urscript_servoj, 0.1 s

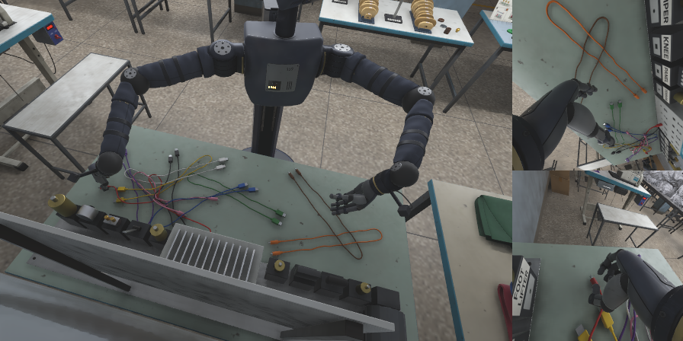R joints 74 74 -92 69 -124 90 -36, 435 -703 27, 19 -20 -96, -75 -66 -1, 11, tips 17 29 107, 18 65 108, 6 43 75, -10 40 66, -21 39 60. L joints 94 42 -100 75 -55 69 -68, 606 138 153, -5 -94 -34, -2 -34 94, 96, tips 15 12 123, 21 -106 124, 4 -106 125, -13 -107 122, -28 -104 102. Torso joints 656. Base. Camera 954 -179 862, -57 8 -82, 6 100 5
servoj([1.2863, 1.2971, -1.5988, 1.2097, -2.1580, 1.5700, -0.6245]) # right
rq_move(226) # right
set_thumb([0.017, 0.029, 0.107]) # right
set_index([0.018, 0.065, 0.108]) # right
set_middle([0.006, 0.043, 0.075]) # right
set_ring([-0.010, 0.040, 0.066]) # right
set_little([-0.021, 0.039, 0.060]) # right
servoj([1.6387, 0.7388, -1.7424, 1.3083, -0.9566, 1.2104, -1.1939]) # left
rq_move(0) # left
set_thumb([0.015, 0.012, 0.123]) # left
set_index([0.021, -0.106, 0.124]) # left
set_middle([0.004, -0.106, 0.125]) # left
set_ring([-0.013, -0.107, 0.122]) # left
set_little([-0.028, -0.104, 0.102]) # left
set_torso([0.656])
set_base([0.000, 0.000, 0.0000])

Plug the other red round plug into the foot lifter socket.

servoj([1.2835, 1.2367, -1.5825, 1.1066, -2.1138, 1.6381, -0.5629]) # right
set_thumb([0.017, 0.028, 0.107]) # right
set_index([0.018, 0.066, 0.108]) # right
set_ring([-0.010, 0.040, 0.067]) # right
set_base([0.000, 0.000, -0.0001])
